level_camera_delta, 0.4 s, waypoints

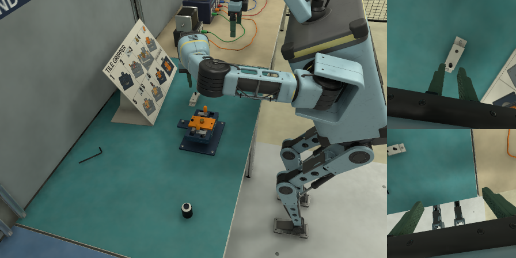R 137 625 1227, 0 100 0, 30 0 96, 110. L -53 797 1075, 1 100 0, -99 1 12, 24. Base. Camera 880, -5 70 71, 100 7 0

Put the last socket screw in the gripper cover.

R500499500 L501521513500481501500 B499500500
